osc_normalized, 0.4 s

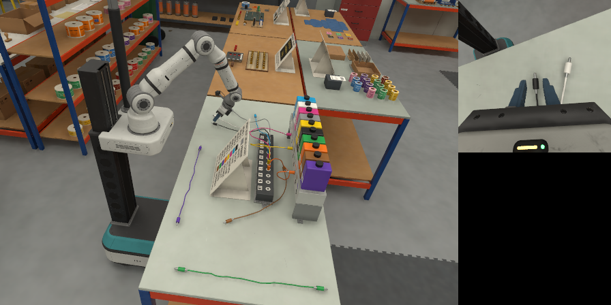R 394 323 53, -48 13 -87, 27 96 0, 31. Base. Camera 599 -1275 1066, -5 78 -62, 99 12 7

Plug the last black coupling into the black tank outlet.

[-0.003, -0.001, -0.005, 0.000, 0.000, 0.000, 0.45, 0.000, 0.000, 0.000]
